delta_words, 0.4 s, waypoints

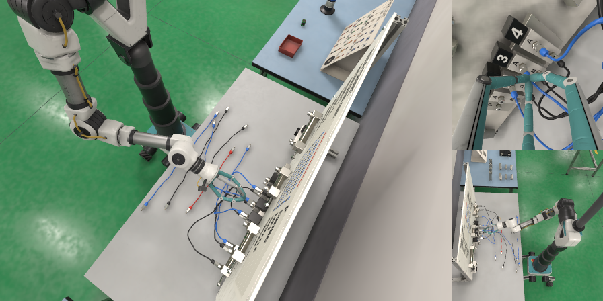R 84 899 191, 79 43 -43, -39 90 18, 0, tips 0 -1 196, 4 6 198, -5 6 197. Base. Camera 1038, 2 92 39, 100 -2 0

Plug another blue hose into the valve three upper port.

R up 2 tipright 1 open 17t500511495i481485490m520485491 B500500500
